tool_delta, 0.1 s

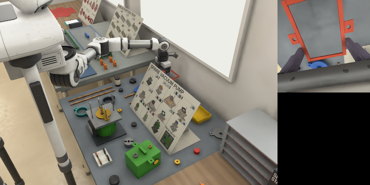R 123 854 1306, 0 100 0, 48 0 -88, 99. Base. Camera 953, -2 60 80, 100 3 0

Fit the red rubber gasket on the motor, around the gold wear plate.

R500500452500500500494 B500500500
